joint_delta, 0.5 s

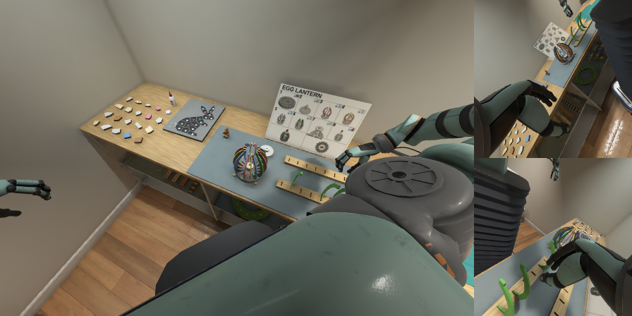R joints 56 118 -116 100 -27 67 49, 154 -502 226, -20 23 -95, 63 77 6, 17, tips 13 25 105, 17 54 106, 3 54 105. L joints 19 85 -15 103 141 -83 -31, 382 366 335, 0 -2 -100, -34 94 -2, 46, tips 12 -10 104, 18 -69 106, 3 -69 106. Torso joints 448. Base. Head -25 55. Camera 56 -31 709, 52 -24 -82, -42 -91 0

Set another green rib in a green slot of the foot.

R409391398380688555363499t500500500i500500500m500500500 L500500500500500500500501t500500500i500500500m500500500
